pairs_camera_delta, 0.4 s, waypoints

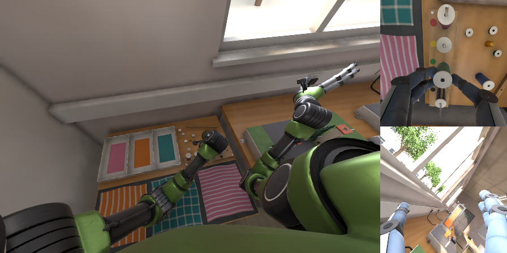R 550 -206 513, 69 -72 6, 22 13 -97, 126, tips 0 -75 146, 12 74 147, -12 74 147. L 95 132 741, 0 57 82, -18 -81 57, 21, tips 0 20 145, 12 -21 147, -12 -17 146. Base. Head -10 55. Camera 791, 0 -57 -82

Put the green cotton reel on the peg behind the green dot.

R: position x=+0 y=+0 z=+0 thumb thumb_x=+0 thumb_y=+0 thumb_z=+0 index index_x=+0 index_y=+0 index_z=+0 middle middle_x=+0 middle_y=+0 middle_z=+0 | L: position x=+0 y=+7 z=+10 rotation rx=+0.1 ry=+0.0 rz=+0.0 grip=-15 thumb thumb_x=+0 thumb_y=-9 thumb_z=-3 index index_x=+0 index_y=+10 index_z=-3 middle middle_x=+0 middle_y=+5 middle_z=-2 | base forward=+0 left=+0 turn_left=+0.0
